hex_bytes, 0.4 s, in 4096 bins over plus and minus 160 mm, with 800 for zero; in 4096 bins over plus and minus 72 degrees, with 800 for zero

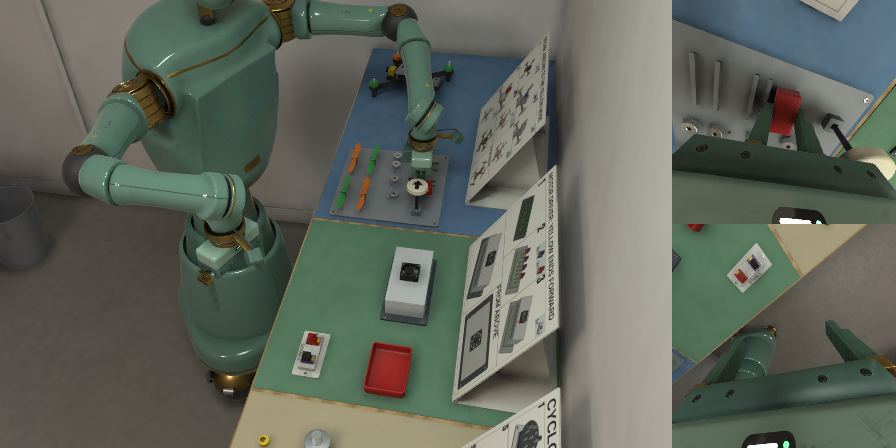R -224 939 856, 0 100 0, -60 0 -80, 110. L 161 1122 1338, 0 100 0, -11 0 -99, 30. Base. Camera 2006, -3 68 73, 100 4 0

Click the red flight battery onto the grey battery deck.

8008008008008008000007F77E44E8800800800FFC800800800
